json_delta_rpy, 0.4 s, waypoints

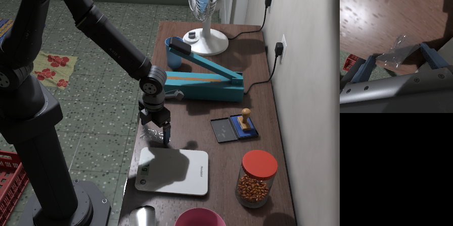R 419 293 840, 0 0 -100, 100 2 0, 109. Camera 1104 -221 1759, -55 46 -70, 64 77 0

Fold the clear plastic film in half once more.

{"arm": {"position": {"x": 2.4, "y": -2.1, "z": 19.9}, "rotation": {"roll": 0.0, "pitch": 0.0, "yaw": 14.0}, "grip": 0.89}}
